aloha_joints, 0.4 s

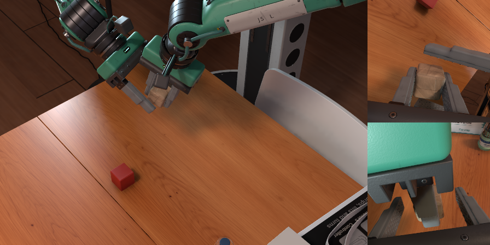R joints 66 -4 -61 77 92 -71 137, 532 264 173, -28 74 -61, 93 36 1, 75. L joints -43 127 36 117 117 -49 64, 532 264 170, 12 -30 -95, 35 -88 32, 35. Torso joints 526. Camera 1025 932 952, -44 -53 -72, -76 64 -1
[-0.751, 2.221, 0.620, 2.035, 2.047, -0.863, 1.113, 0.32, 1.145, -0.061, -1.063, 1.335, 1.610, -1.242, 2.383, 0.68, 0.526]

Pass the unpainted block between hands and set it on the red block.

[-0.751, 2.221, 0.620, 2.034, 2.047, -0.863, 1.113, 0.00, 1.144, -0.061, -1.064, 1.339, 1.606, -1.239, 2.381, 0.11, 0.526]
